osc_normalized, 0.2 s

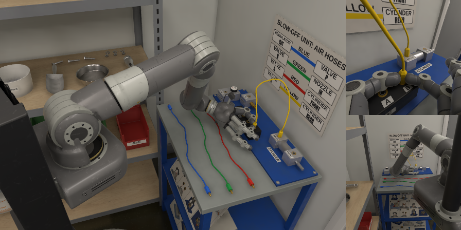R 719 -135 65, 46 -85 -24, -88 -48 0, 6, tips 0 -17 157, 30 95 177, 0 12 160, -30 96 176. Base. Camera -125 -590 870, 51 58 -64, 75 -66 1

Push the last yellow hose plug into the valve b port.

[0.000, 0.000, 0.007, 0.000, 0.000, 0.000, 0.88, 0.000, -0.052, 0.020, 0.000, 0.000, 0.000, 0.000, 0.080, 0.038, 0.000, 0.000, 0.000, 0.000, 0.000, 0.000]
